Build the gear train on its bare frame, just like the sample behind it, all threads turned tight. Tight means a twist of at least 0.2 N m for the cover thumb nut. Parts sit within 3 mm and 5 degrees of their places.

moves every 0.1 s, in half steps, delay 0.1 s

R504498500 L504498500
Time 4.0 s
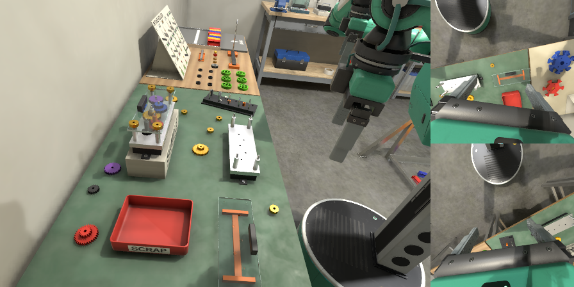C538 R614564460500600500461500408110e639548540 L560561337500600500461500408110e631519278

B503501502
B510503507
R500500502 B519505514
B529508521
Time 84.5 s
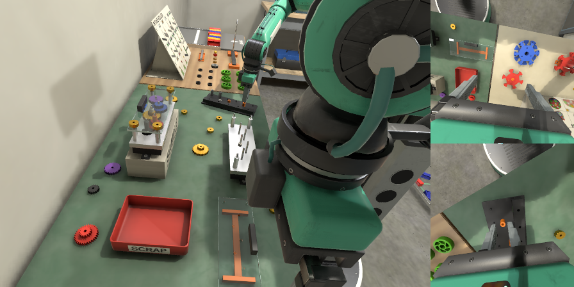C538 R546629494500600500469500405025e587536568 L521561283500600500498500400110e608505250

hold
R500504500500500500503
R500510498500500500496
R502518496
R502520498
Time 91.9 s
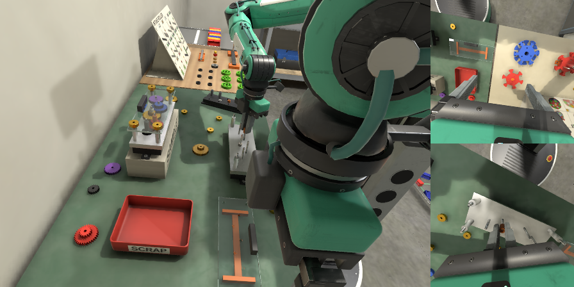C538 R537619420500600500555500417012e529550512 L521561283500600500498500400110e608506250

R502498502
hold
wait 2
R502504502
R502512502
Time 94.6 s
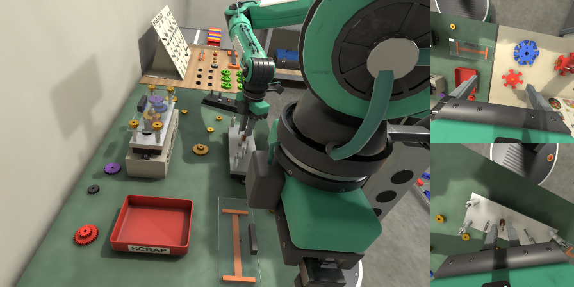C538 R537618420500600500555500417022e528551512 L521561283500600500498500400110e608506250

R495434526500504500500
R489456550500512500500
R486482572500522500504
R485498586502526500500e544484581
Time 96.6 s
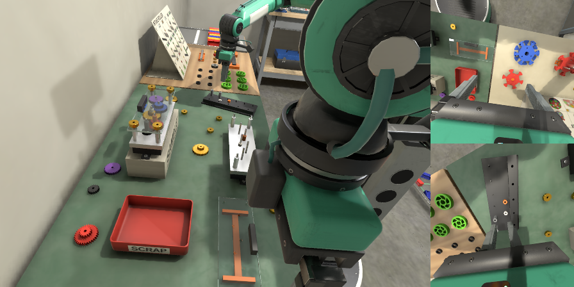C538 R519612504500600500474500404025e582531567 L521561283500600500498500400110e608506250

R495548526
R500552508
R502546502
R504536500
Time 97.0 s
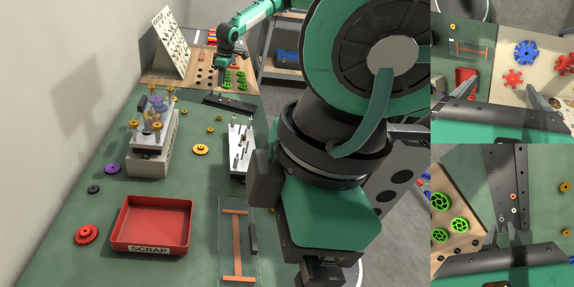C538 R518622510500600501469501405025e583533567 L521561283500600500498500400110e608506250

R504524500
R504512500
R502504500
hold
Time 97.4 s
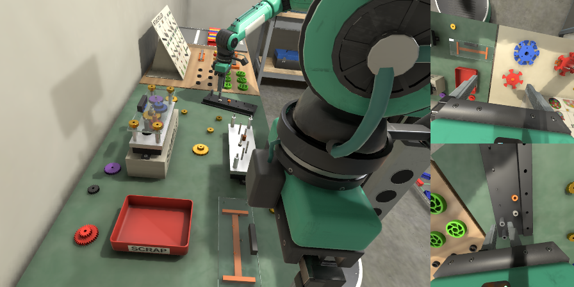C538 R518626510500600501469501405025e582535567 L521561283500600500498500400110e608506250

hold
R502502500
R502506498498500500497
R504512498498500500507
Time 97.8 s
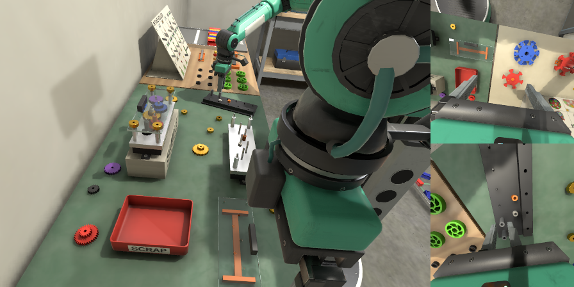C538 R518627509500600501469501405025e582535567 L521561283500600500498500400110e608506250

R504516498
R504518500
R504516500
R502514500
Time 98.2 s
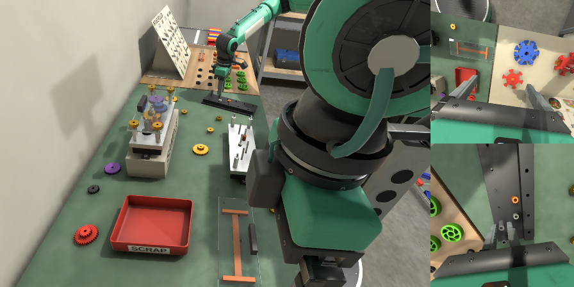C538 R519630509500600500469500405022e581536566 L521561283500600500498500400110e608506250

R502512500
R502508500
R502506500
hold
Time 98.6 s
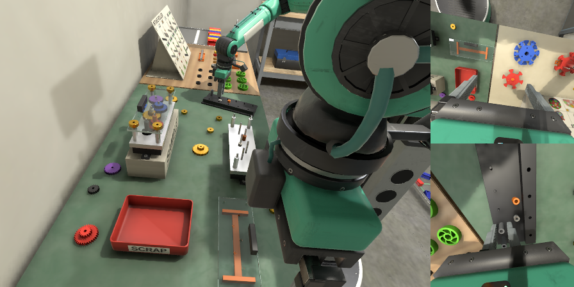C538 R519633509500600500469500405022e581537566 L521561283500600500498500400110e608506250

hold
hold
R500498502498500502478
hold
R502498500500500500500
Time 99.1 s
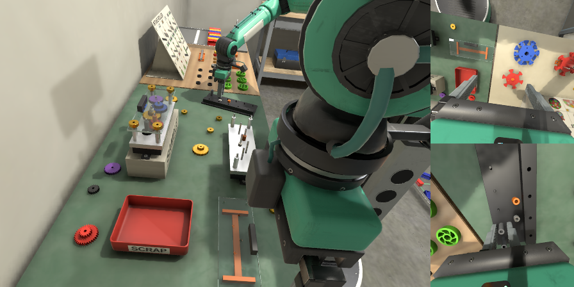C538 R519633509500600500469500405019e581538566 L521561283500600500498500400110e608506250

hold
hold
hold
R502496502
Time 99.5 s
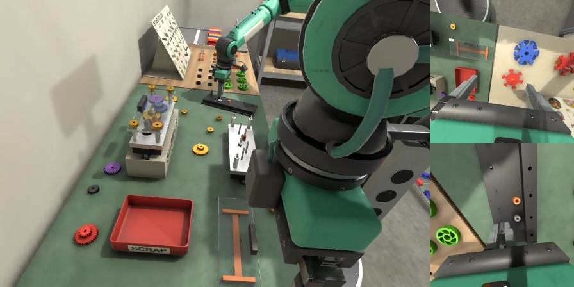C538 R519633509500600500469500405012e581538566 L521561283500600500498500400110e608506250

R502492502
R500486500
R500482500
R502480500
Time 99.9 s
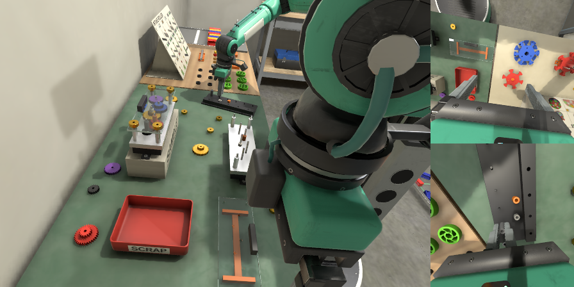C538 R518631509500600500469499405012e581537566 L521561283500600500498500400110e608506250

R502478502
R502472502
R502462502e504482504
R504448502
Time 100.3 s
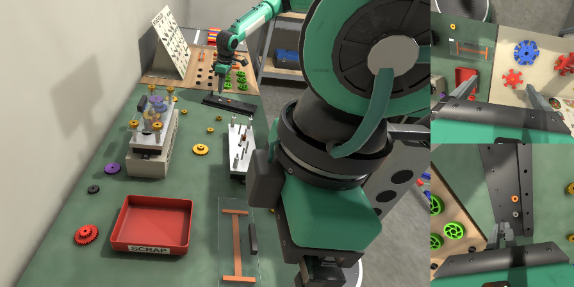C538 R519626509500600500469500405012e582536567 L521561283500600500498500400110e608506250

R506434500
R504422498
R500416492
R501430480500494500500
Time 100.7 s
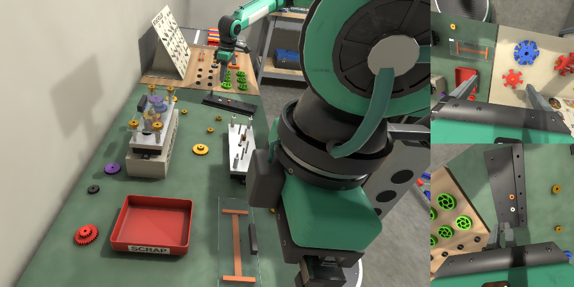C538 R519612509499600500469500405012e585531569 L521561283500600500498500400110e608506250

R507448462500488500500
R512470436500480500500
R518488419500474498500e445504480
R521498413500472498500e439506476
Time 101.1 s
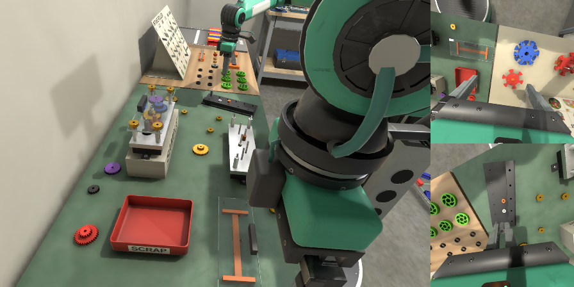C538 R520602499500600500480500402012e583529568 L521561283500600500498500400110e608506250

R521498413500470500500
R521500411500470500500
R519498409498470500500
R515498408498472500500
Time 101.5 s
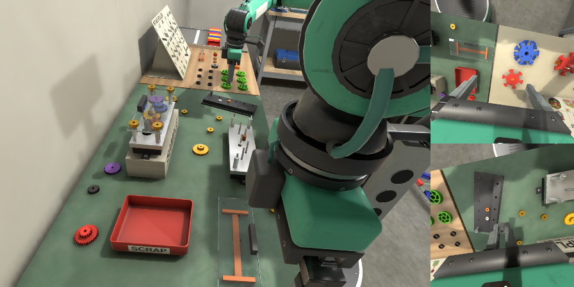C538 R525602480500600500502500400012e570531562 L521561283500600500498500400110e608506250

R513498408500472500500e420512448
R515496410500470500500e422510442
R517496411498470500500e428512438
R519498409498472500500e428514434
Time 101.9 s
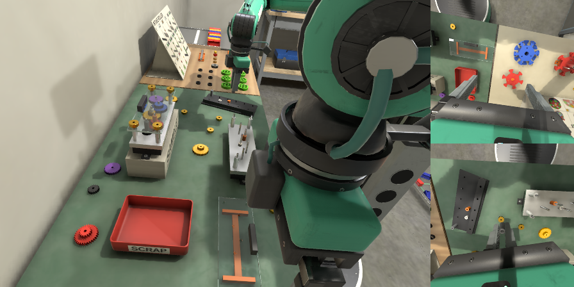C538 R528602460500600500523500403012e554534551 L521561283500600500498500400110e608506250

R519500407500472502500
R519498409500470502500
R519496411498470500500
R516498422498474500500
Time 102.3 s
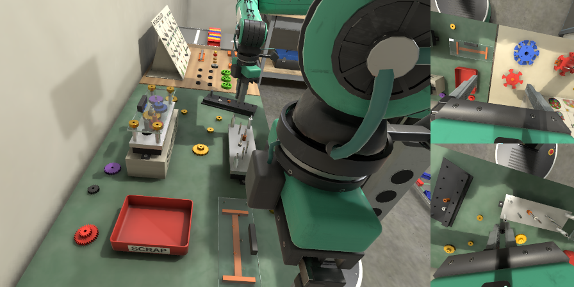C538 R532602440500600500544500410012e539538535 L521561283500600500498500400110e608506250

R510502436500478500500
R507518458500486500500
R505530480
R504532496e500514492
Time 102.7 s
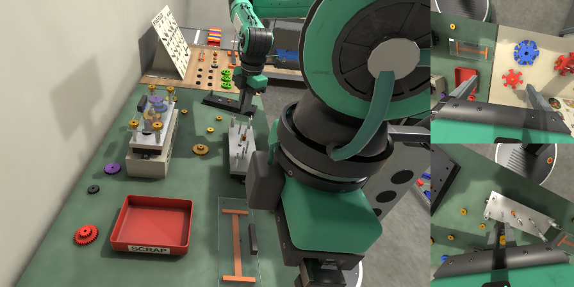C538 R533604428500600500555500417012e530541521 L521561282500600500498500400110e608506250

R502526502
R502514502
hold
hold
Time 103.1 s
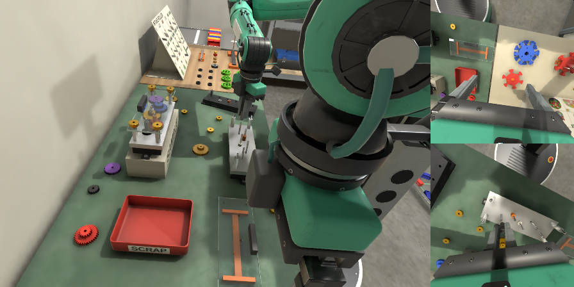C538 R534609428500600500555500417012e530543520 L521561283500600500498500400110e608506250

hold
hold
hold
R502498504
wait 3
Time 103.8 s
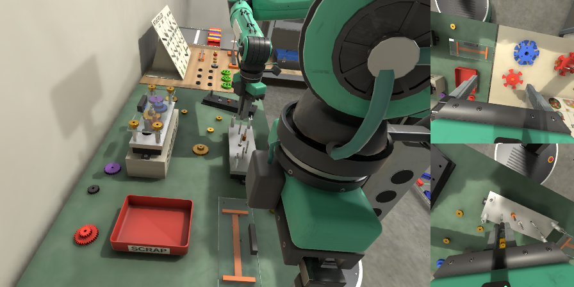C538 R533609428500600500555500417012e530543520 L521561283500600500498500400110e608506250

R504502504
R504504504
R504506504
R502508504
R504506504
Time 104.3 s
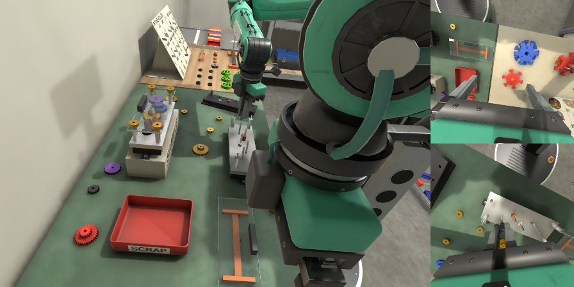C538 R534610428500600500555500417012e531544521 L521561283500600500498500400110e608506250

R504506504
R504504506
R504504506
R502502504
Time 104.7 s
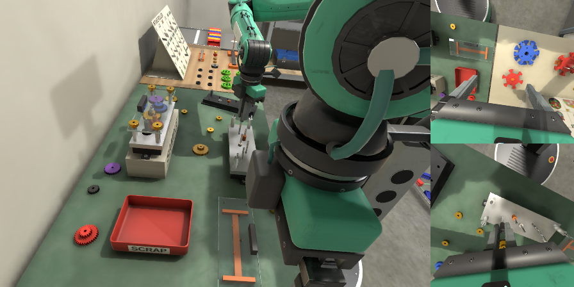C538 R534611429500600500555500417012e531544521 L521561283500600500498500400110e608506250

R502502502
R502506502
R502510502
R502514502
